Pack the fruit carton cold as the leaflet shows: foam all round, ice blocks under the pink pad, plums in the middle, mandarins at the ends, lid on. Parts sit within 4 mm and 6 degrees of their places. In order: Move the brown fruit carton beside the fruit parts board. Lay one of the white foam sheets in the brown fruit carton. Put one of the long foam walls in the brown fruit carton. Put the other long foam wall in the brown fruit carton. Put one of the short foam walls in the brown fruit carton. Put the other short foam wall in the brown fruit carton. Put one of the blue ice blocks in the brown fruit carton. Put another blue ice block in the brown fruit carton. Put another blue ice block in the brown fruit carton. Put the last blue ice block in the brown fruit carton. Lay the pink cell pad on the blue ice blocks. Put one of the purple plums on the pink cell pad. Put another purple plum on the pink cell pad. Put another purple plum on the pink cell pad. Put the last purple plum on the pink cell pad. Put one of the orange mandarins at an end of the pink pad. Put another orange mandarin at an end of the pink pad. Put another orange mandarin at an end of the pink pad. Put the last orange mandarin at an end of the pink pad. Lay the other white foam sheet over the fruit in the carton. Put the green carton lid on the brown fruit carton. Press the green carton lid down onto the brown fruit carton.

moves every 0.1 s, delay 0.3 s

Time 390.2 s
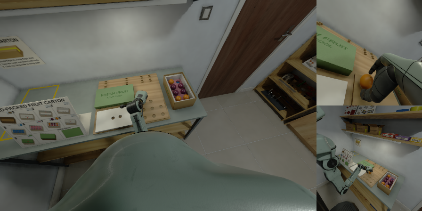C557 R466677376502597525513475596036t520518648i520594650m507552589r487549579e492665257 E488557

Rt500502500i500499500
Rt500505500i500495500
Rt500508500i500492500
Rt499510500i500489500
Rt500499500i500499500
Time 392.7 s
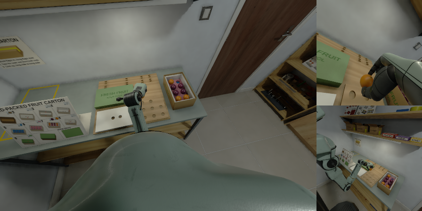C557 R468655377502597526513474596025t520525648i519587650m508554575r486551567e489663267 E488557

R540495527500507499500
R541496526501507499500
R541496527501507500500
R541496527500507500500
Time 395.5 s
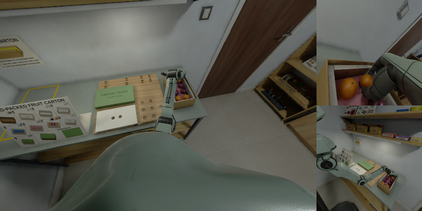C557 R546668428513597521553475581025t520526648i519586650m508554575r486551567e509644308 E488557

R497503499
R498502499t500510498
hold
R500500500
hold
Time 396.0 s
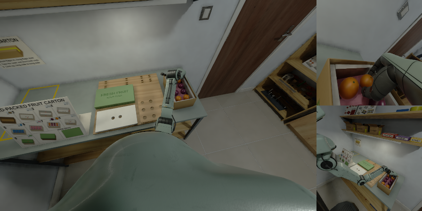C557 R545669428513597522553475581025t520526648i519586650m508554575r486551567e508644307 E488557

R500500500t500507499i501492499
Rt500502500i500497500
Rt500499500i500501500
hold
Rt500499500i500501500
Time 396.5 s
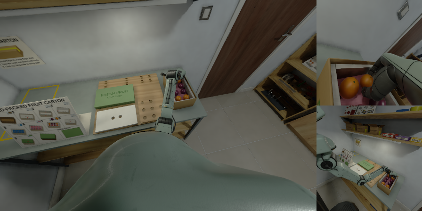C557 R545669428513597521553475581025t519525648i519587650m508554575r486551567e508644307 E488557

Rt500499500i500501500
Rt500497500i500503500
Rt500494500i500506500m500499504r500499504
Rm500499507r500499506
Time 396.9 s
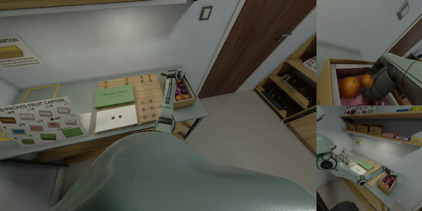C557 R545669428513597521553475581028t519524648i519589650m508554575r486551567e508644307 E488557

Rm500501508r500499507
Rm500500507r501499507
Rm500500507r501499506
Rm500499505r501499505
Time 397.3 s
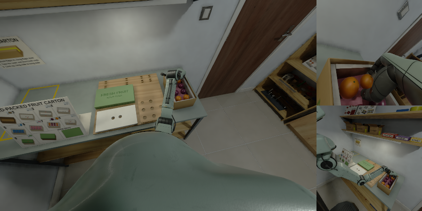C557 R545669428513597521553475581036t519519648i519594650m508553580r486550572e508644307 E488557

Rr500499503
Rm500500501
Rm500500501
hold
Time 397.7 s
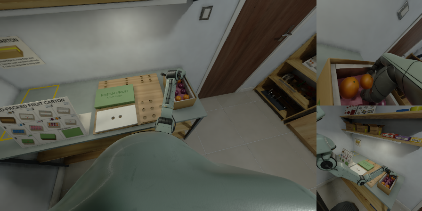C557 R545669428513597521553475581037t519518648i519595650m508553589r487549579e508644307 E488557

hold
R500496500
R500489500e500491500
R500481500e500483499
R500475500e500479500
R500477500e500480500
R500480500e500481500
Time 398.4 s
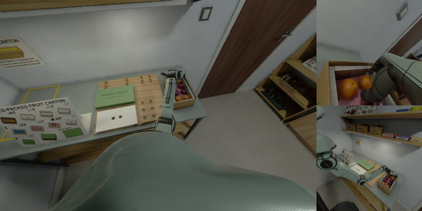C557 R545668428513597521553475581037t519518648i519595650m508553589r487548580e508645307 E488557

R500481500e500481499
R500480500e500480499
R500479500e500480500
R500481500e500481499
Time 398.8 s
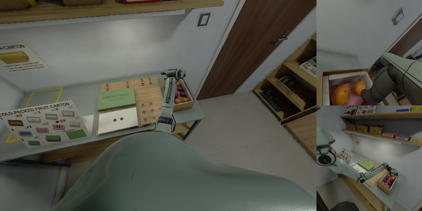C557 R545667428513597521553475581037t519518648i519595650m508553589r487548580e508645307 E488557

R500481500e500481499
R500482500e500481499
R500484500e500481498
R500491500e500486498
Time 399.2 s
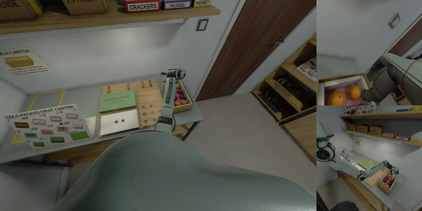C557 R545667428513597522553475581037t519518648i519595650m508553589r487548580e508645308 E488557

hold
hold
hold
hold
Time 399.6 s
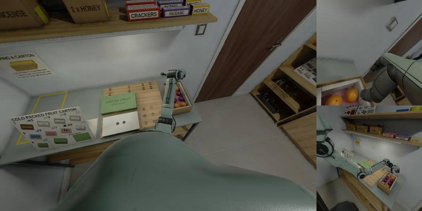C557 R545669428513597522553475581037t519518648i519595650m508553589r487548580e508644307 E488557

hold
R497499497500498500500t500503500i500496500
R493500495500496500500t500507500i500493500
R488501492500494500500t500510500i500490500
R484501489499491499500t500509500i500494500
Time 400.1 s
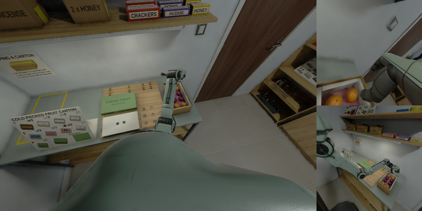C557 R545669428513597522553475581037t519518648i519595650m508553589r487548580e508644307 E488557

R479501485498489499500t500503500i500494500
R475501482498487499500t500502500i500496500
R471500479498484499500t500499500
R469500478498483499500t501505500i501494499m500500498r500500498
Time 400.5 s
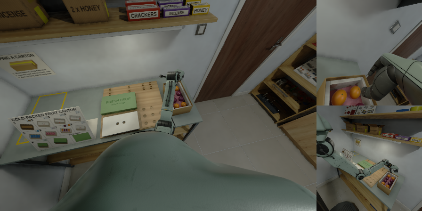C557 R540669425512597522545475586023t519527648i519586650m508553589r487548580e507647303 E488557

R469501477498483499500t500501500i500499500m499500500r500500501
R469502478498483499500t500502500i500501500m500500501r500500501
R469502478497483499500r500500501
R469503477497482500500
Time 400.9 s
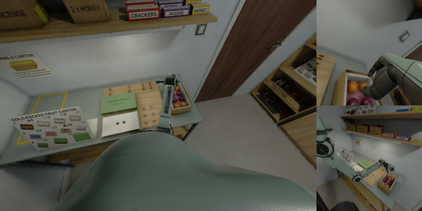C557 R528669416509597522524476594020t519528648i520582650m508553589r487548579e505653294 E488557

R469504478497482500500
R469504479497483499500
R468505478497483499500
R468506478497482499500
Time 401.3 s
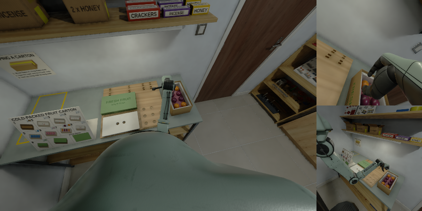C557 R514670406506598521498479598018t519530649i520583650m508553590r487548580e503657286 E488557

R469507479497482499500
R469505480498483500500
R468505479497483500500
R469506478497483499500
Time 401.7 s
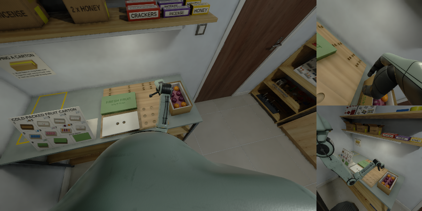C557 R500673397503598519472483595018t519530649i520583650m508553590r487548580e501659281 E488557

R469507478497482499500
R469506478497482499500
R469505480497483499500
R469505480497483499500
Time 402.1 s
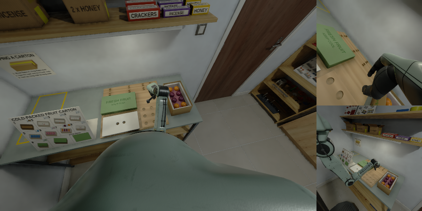C557 R485675387501599516448487585018t519530649i520583650m508553590r487548580e499661277 E488557

R469505479497482499500
R469505478497483499500
R468506478497483500500
R468506477497483500500
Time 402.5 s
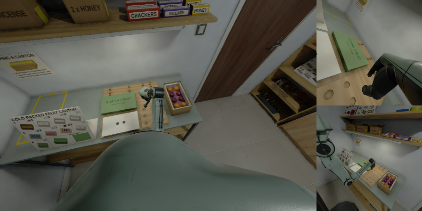C557 R471678378499599513428491568018t519530649i520583650m508553590r487548580e497661275 E488557

R469506477497483499500
R469505478498482499500
R469505480498482499500
R469505480497483499500
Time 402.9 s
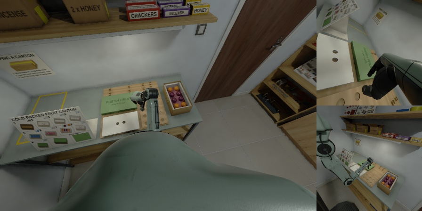C557 R457680368498600509412494547018t519530649i520583650m508553590r487548580e494661274 E488557

R469505480497483499500
R469505479498483499500
R469505478498483499500
R468505478497483499500
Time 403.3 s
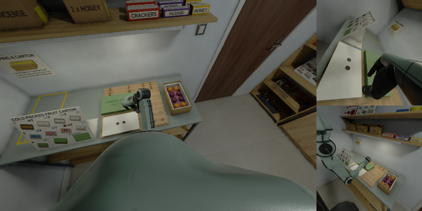C557 R443682358499600505403498522018t519530649i520583650m508553590r487548580e491661275 E488557

R469507478497483499500
R471511480498485499500
R479522486498489500500
R488531492499493500500
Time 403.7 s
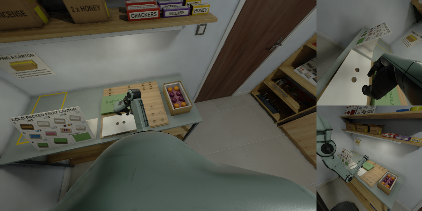C557 R429685349500600502400500496018t519530649i520583650m508553590r487548580e486660277 E488557

R495531496
R498526498
R500519499500500501500
R500512500
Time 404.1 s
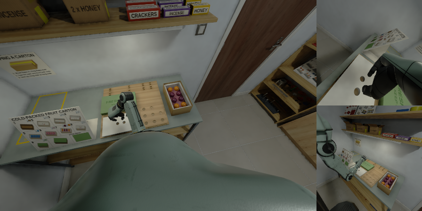C557 R420694342502600500402502478018t519530649i520583650m508553590r487548580e482659277 E488557

R500505500
hold
R500500500
hold
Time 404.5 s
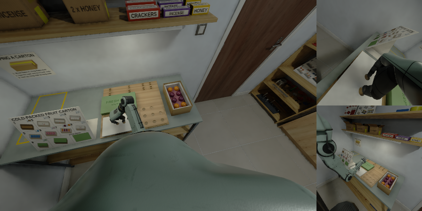C557 R419703341501600500403501477018t519530649i520583650m508553590r487548580e483660275 E488557

R500501501
R499504503
R499507505
R499505504
hold
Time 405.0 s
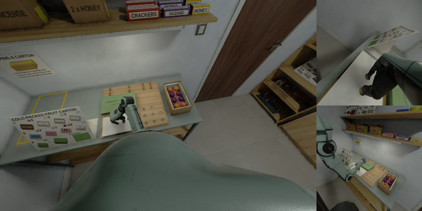C557 R419704341501600500403501477018t519530649i520583650m508553590r487548580e483660275 E488557

hold
hold
hold
R500503499
